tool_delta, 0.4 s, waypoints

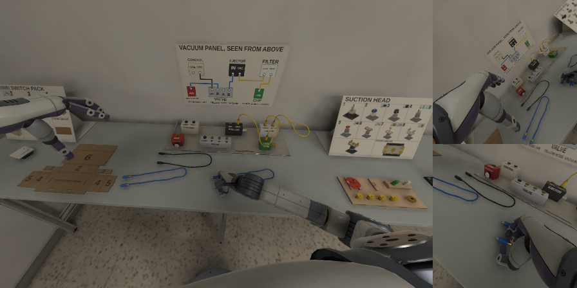R 11 621 329, -36 93 -6, -17 0 99, 12, tips 18 28 107, 17 66 108, 6 43 74, -10 40 66, -21 40 59. L -309 240 266, 16 94 31, -42 34 -84, 96, tips 15 12 123, 21 -106 124, 4 -106 125, -13 -107 122, -28 -104 102. Base. Head -13 46. Camera 617, 0 72 70, 100 0 0

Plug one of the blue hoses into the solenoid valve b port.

R499500502500500500494t500504500i501495500m500500499r500500500l500500500 L500500500 E500500
